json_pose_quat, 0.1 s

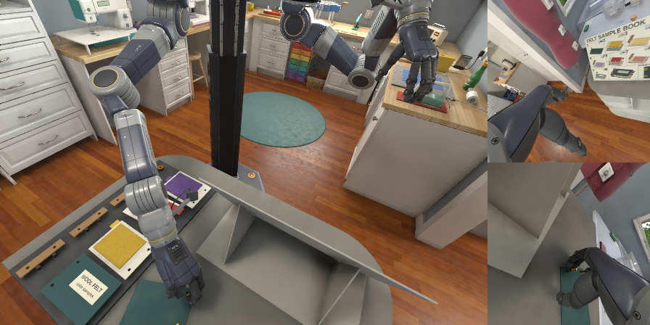R 705 -231 25, 15 -19 -97, 78 62 0, 55, tips 15 12 124, 23 82 125, 6 83 125, -10 40 65, -21 39 59. L 451 348 377, 0 0 -100, -100 0 0, 96, tips 15 12 123, 21 -106 124, 4 -106 125, -13 -107 122, -28 -104 102. Base. Camera 901 -167 597, -70 20 -69, 21 97 7
{"right": {"position": [0.705, -0.231, 0.025], "rotation": [0.111, 0.432, 0.893, -0.051], "gripper": 0.055, "thumb": [0.015, 0.012, 0.124], "index": [0.023, 0.082, 0.125], "middle": [0.006, 0.083, 0.125], "ring": [-0.010, 0.040, 0.065], "little": [-0.021, 0.039, 0.059]}, "left": {"position": [0.451, 0.348, 0.377], "rotation": [0.001, 0.707, -0.707, 0.000], "gripper": 0.096, "thumb": [0.015, 0.012, 0.123], "index": [0.021, -0.106, 0.124], "middle": [0.004, -0.106, 0.125], "ring": [-0.013, -0.107, 0.122], "little": [-0.028, -0.104, 0.102]}, "base": [0.000, 0.000, 0.000]}

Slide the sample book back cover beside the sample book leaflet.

{"right": {"position": [0.681, -0.229, 0.025], "rotation": [0.110, 0.439, 0.890, -0.053], "gripper": 0.056, "thumb": [0.015, 0.011, 0.124], "index": [0.024, 0.082, 0.125], "middle": [0.007, 0.082, 0.125]}}
